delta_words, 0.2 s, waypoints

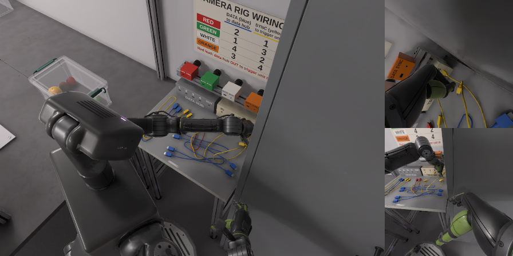R 101 950 312, -44 78 44, 71 0 70, 96, tips 15 -12 123, 21 106 124, 4 106 125, -13 107 122, -28 104 102. L 215 1019 673, -9 99 14, -83 0 -56, 0, tips 28 -53 120, 18 -43 123, 7 -45 63, -10 -43 56, -22 -42 51. Base. Camera 1085, -1 81 58, 100 1 0

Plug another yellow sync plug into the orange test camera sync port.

R right 0 tipaway 0 L left 1 down 11t491481489i504522487m500500500r500500500l500500500 B500500500
